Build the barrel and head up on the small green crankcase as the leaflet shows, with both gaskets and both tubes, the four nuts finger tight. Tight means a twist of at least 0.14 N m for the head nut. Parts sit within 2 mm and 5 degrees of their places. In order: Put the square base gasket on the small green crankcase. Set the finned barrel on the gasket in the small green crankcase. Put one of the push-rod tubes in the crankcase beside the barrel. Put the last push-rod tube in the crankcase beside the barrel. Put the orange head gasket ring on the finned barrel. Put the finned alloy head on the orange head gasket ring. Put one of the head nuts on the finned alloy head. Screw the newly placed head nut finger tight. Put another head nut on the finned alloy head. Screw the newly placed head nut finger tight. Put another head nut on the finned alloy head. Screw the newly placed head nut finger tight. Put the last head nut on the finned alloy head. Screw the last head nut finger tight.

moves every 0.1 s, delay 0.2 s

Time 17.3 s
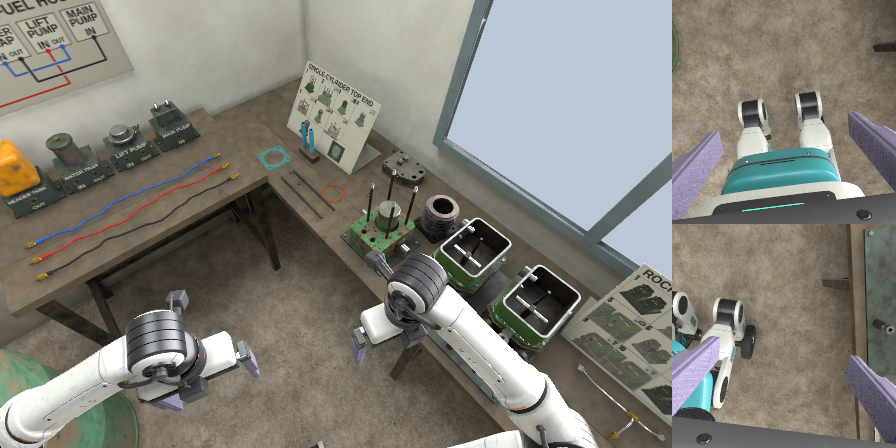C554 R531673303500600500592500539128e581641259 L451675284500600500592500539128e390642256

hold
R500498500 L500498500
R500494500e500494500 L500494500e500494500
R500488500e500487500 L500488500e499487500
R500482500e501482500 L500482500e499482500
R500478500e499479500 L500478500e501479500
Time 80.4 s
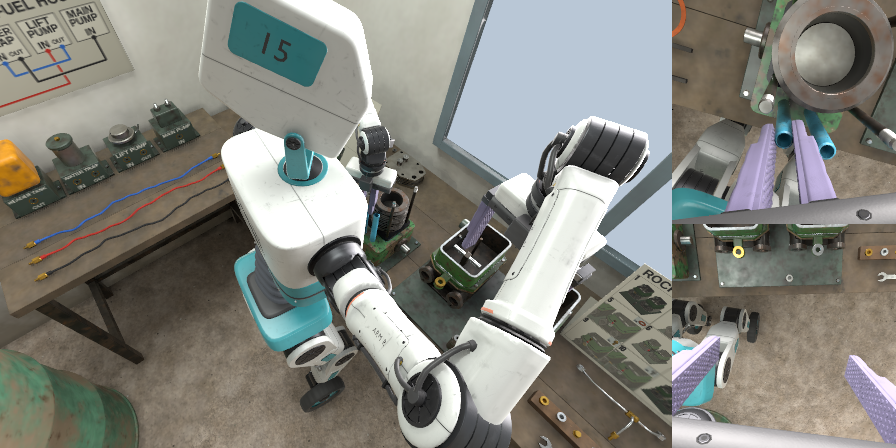C554 R571631318500600500549500413128e533599264 L528708413500600500590500457017e502618480

hold
hold
hold
hold
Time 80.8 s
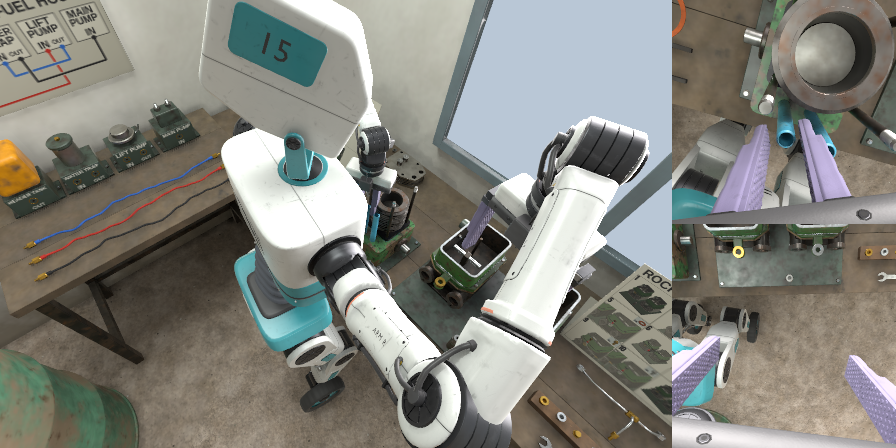C554 R571631318500600500549500413128e533599264 L528708413500600500590500457030e502618480

hold
hold
hold
hold
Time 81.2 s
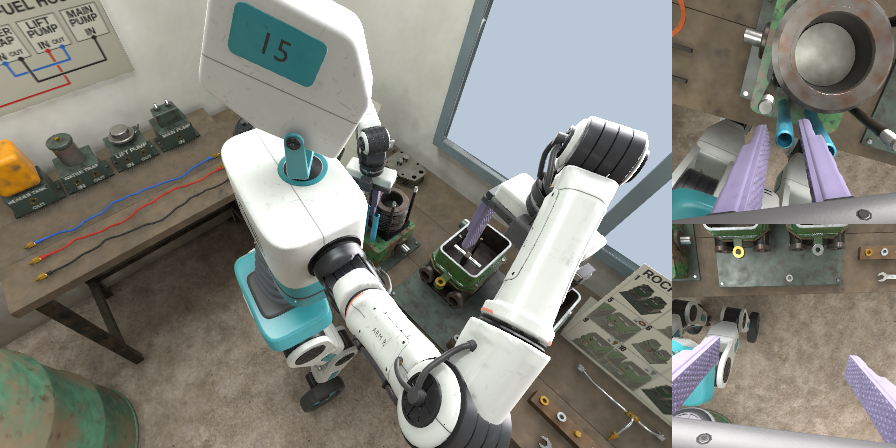C554 R571631318500600500549500413128e533599264 L528708413500600500590500457030e502618480

L500498500
L500489500
L500477500
L499464503
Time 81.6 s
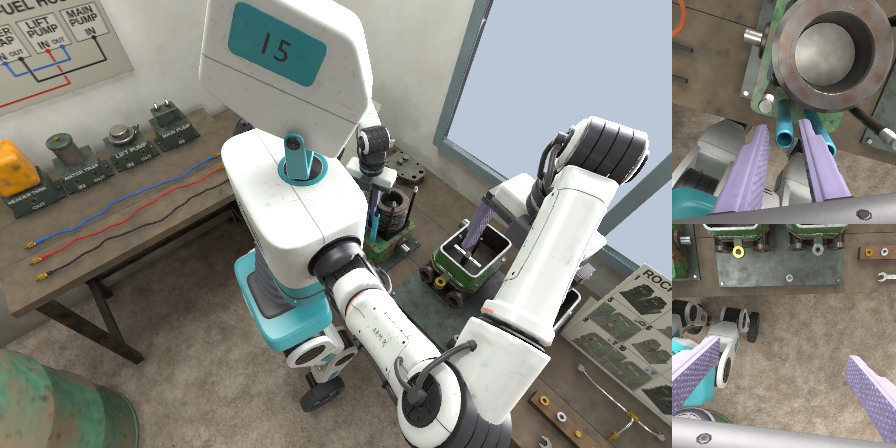C554 R571631318500600500549500413128e533599264 L528705413500600500590500457030e502617480

L497456507500502501500
L493456517500503501500e472486512
L489462528500503500540e464491518
L485475538500503500540e458502524
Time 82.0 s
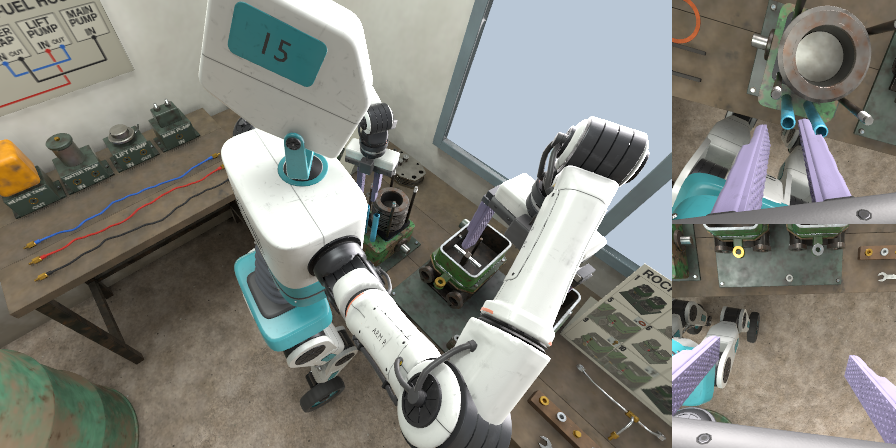C554 R571631318500600500549500413128e533599264 L527689417500600500589500455030e493611483

L482487545500503501540e456512526
L481498548501503501540e454519526
L481506548501503501540e454523523
L481512548501503501540e454526519
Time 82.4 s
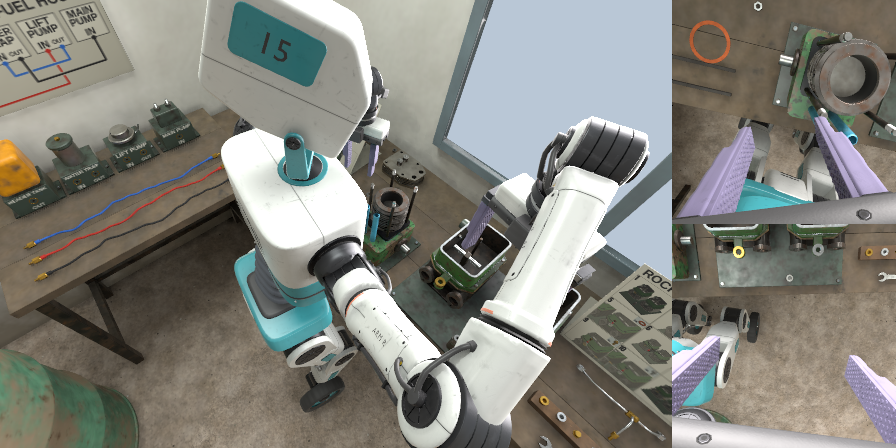C554 R571631318500600500549500413128e533599264 L520681435501600499587499451070e473615494

L481516548501503501521e454528515
L482521546501503500500e456529510
L483525543501502500500
L484530540501502501500
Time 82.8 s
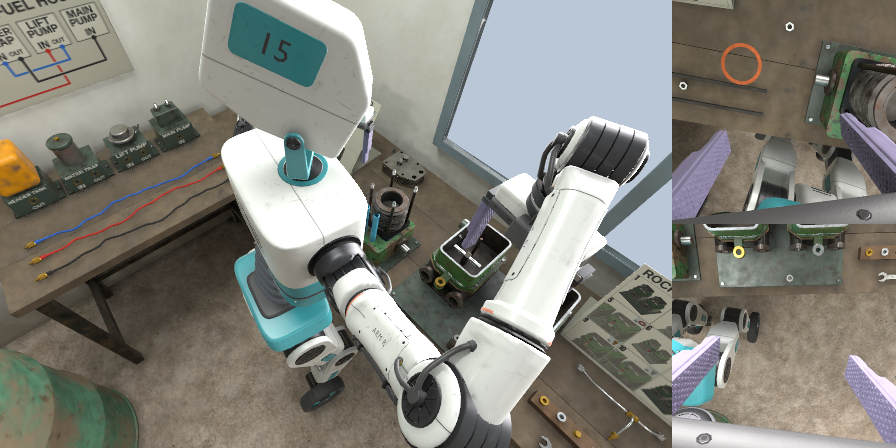C554 R571631318500600500549500413128e533599264 L512688455501600499585499447112e452628501

L485535537501503501500
L488541531501503500500
L490545525501503500500
L493549518501503500500
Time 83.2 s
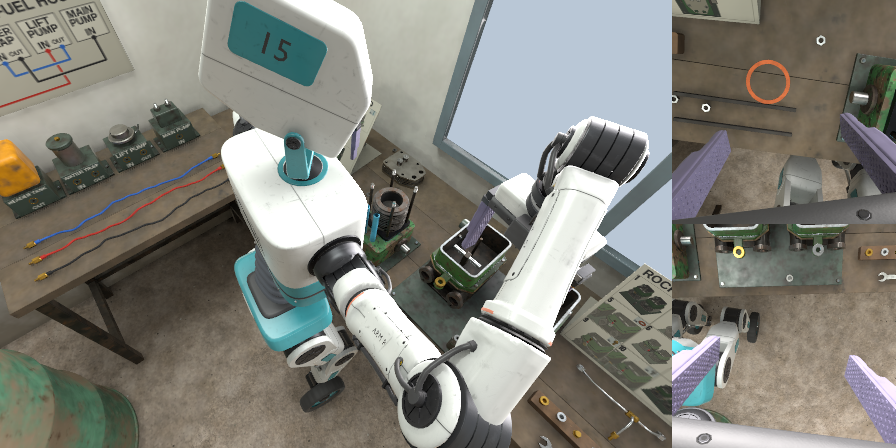C554 R571631318500600500549500413128e533599264 L505705472500600499582499443112e437640502

L496551511501503500500
L498552505501503500500
L499552502501503500500e507505501
L500552500501503499500
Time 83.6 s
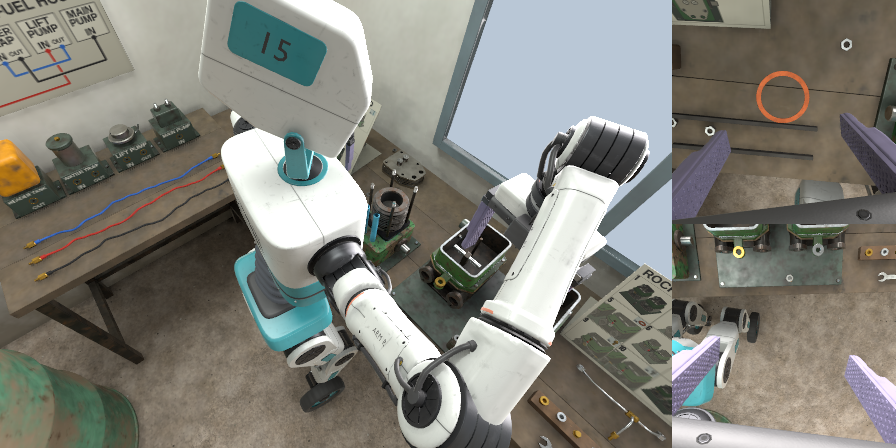C554 R571631318500600500549500413128e533599264 L504725476499600499580500440112e434646501

L501550500501502499500
L499545499500502500500
L499538500500502500500
L500528500500502499500
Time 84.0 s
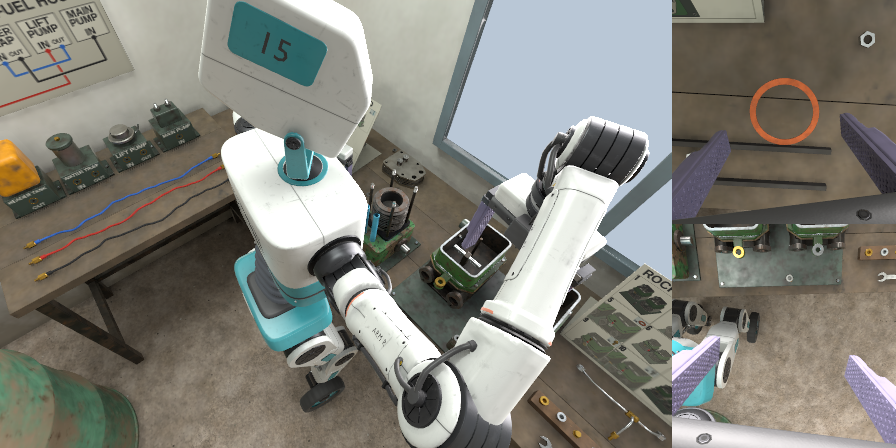C554 R571631318500600500549500413128e533599264 L503746476499600500577501436112e440649503

L500519500
L500509500
L500503500
hold
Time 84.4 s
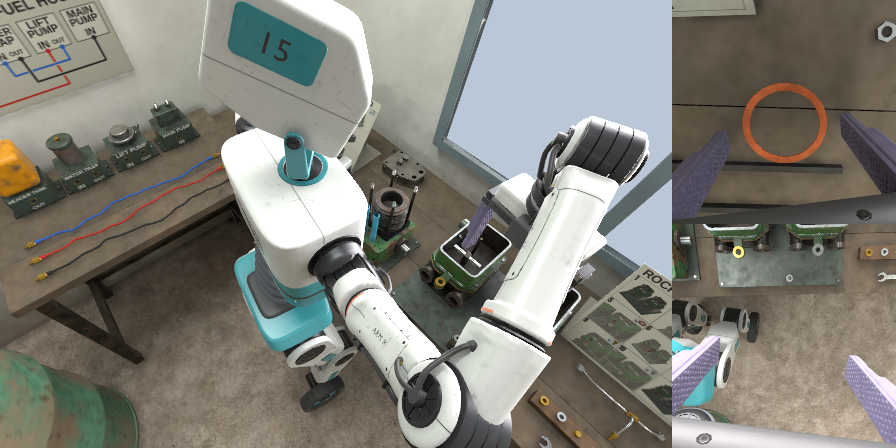C554 R571631318500600500549500413128e533599264 L503756476500600500576500435112e443652503

hold
L500507500
L501514499
L500515499
L500511500
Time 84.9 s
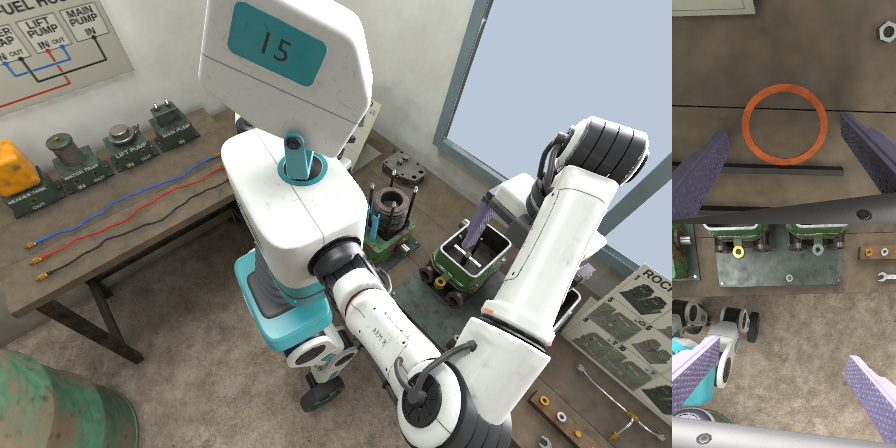C554 R571631318500600500549500413128e533599264 L503758476500600500576500435112e445653503

L500506500
L500502500
hold
hold
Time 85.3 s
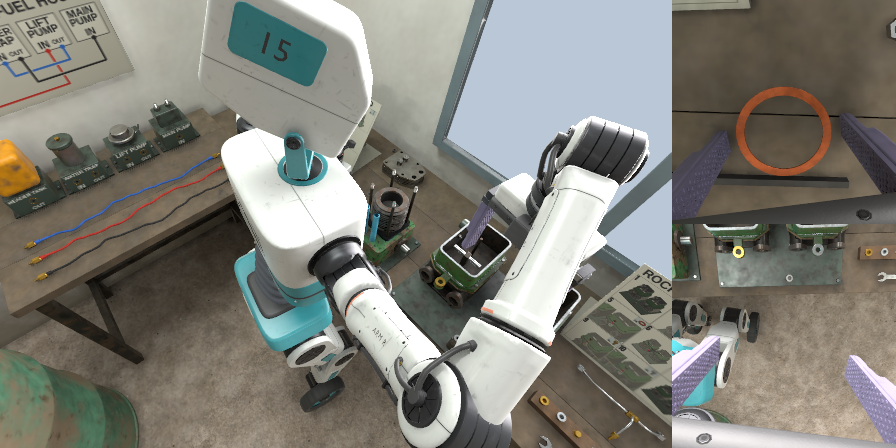C554 R571631318500600500549500413128e533598264 L504762476500600500576500435112e446654503

L500501500500500500477
hold
hold
hold
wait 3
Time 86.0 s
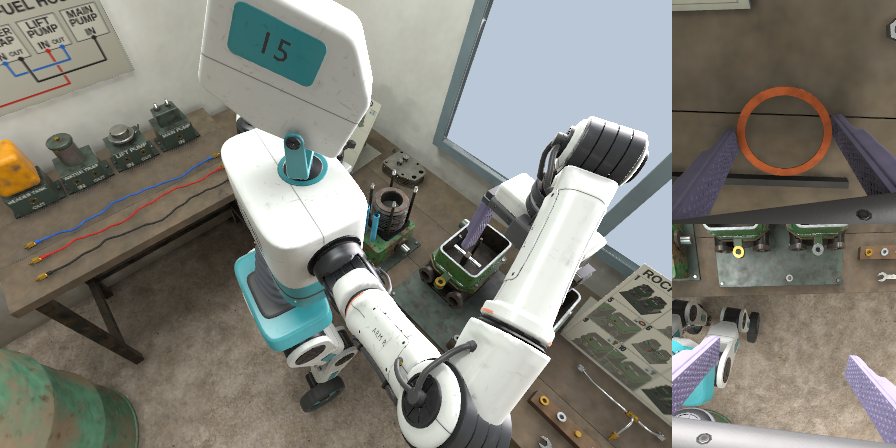C554 R571631318500600500549500413128e533599264 L504761476500600500576500435095e447654503

L499501500500500500492
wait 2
L500490500
L500477499e492489500
L503463497500501500500
L506454493500502500500
